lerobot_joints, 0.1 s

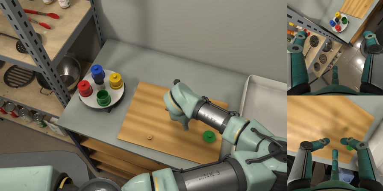R joints 104 85 -121 129 -144 87 -40, 372 -452 959, 25 -17 -95, -45 -89 5, 33, tips 0 -25 146, 21 12 146, -21 12 146. L joints 89 49 -37 141 -118 113 -89, 372 134 1263, 46 -51 -73, -80 -60 -8, 142, tips 0 82 147, 71 -41 147, -71 -41 147. Torso joints 434. Base. Camera -30 -308 1784, 52 0 -86, -5 -100 -3
{"right_j1.pos": 103.7, "right_j2.pos": 85.2, "right_j3.pos": -120.8, "right_j4.pos": 129.1, "right_j5.pos": -144.0, "right_j6.pos": 87.4, "right_j7.pos": -39.5, "right_grip.pos": 23, "right_thumb_x.pos": 0.0, "right_thumb_y.pos": -24.6, "right_thumb_z.pos": 146.5, "right_index_x.pos": 21.0, "right_index_y.pos": 12.4, "right_index_z.pos": 146.1, "right_middle_x.pos": -21.2, "right_middle_y.pos": 12.0, "right_middle_z.pos": 146.4, "left_j1.pos": 88.5, "left_j2.pos": 49.1, "left_j3.pos": -37.0, "left_j4.pos": 140.5, "left_j5.pos": -117.7, "left_j6.pos": 113.2, "left_j7.pos": -88.9, "left_grip.pos": 100, "left_thumb_x.pos": 0.0, "left_thumb_y.pos": 82.0, "left_thumb_z.pos": 146.6, "left_index_x.pos": 71.1, "left_index_y.pos": -41.0, "left_index_z.pos": 146.5, "left_middle_x.pos": -71.1, "left_middle_y.pos": -41.1, "left_middle_z.pos": 146.5, "t1.pos": 434.2, "forward.pos": 0.0, "left.pos": 0.0, "turn_left.pos": 0.0}

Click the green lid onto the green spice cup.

{"right_j1.pos": 103.8, "right_j2.pos": 91.3, "right_j3.pos": -119.0, "right_j4.pos": 111.6, "right_j5.pos": -126.0, "right_j6.pos": 88.3, "right_j7.pos": -67.6, "right_grip.pos": 23, "right_thumb_x.pos": 0.0, "right_thumb_y.pos": -23.8, "right_thumb_z.pos": 145.9, "right_index_x.pos": 20.6, "right_index_y.pos": 12.1, "right_index_z.pos": 146.4, "right_middle_x.pos": -20.8, "right_middle_y.pos": 11.7, "right_middle_z.pos": 146.7, "left_j1.pos": 88.5, "left_j2.pos": 49.1, "left_j3.pos": -37.1, "left_j4.pos": 140.4, "left_j5.pos": -117.7, "left_j6.pos": 113.2, "left_j7.pos": -89.0, "left_grip.pos": 100, "left_thumb_x.pos": 0.0, "left_thumb_y.pos": 82.0, "left_thumb_z.pos": 146.6, "left_index_x.pos": 71.1, "left_index_y.pos": -41.0, "left_index_z.pos": 146.5, "left_middle_x.pos": -71.1, "left_middle_y.pos": -41.1, "left_middle_z.pos": 146.5, "t1.pos": 434.2, "forward.pos": 0.1, "left.pos": 0.1, "turn_left.pos": 0.0}
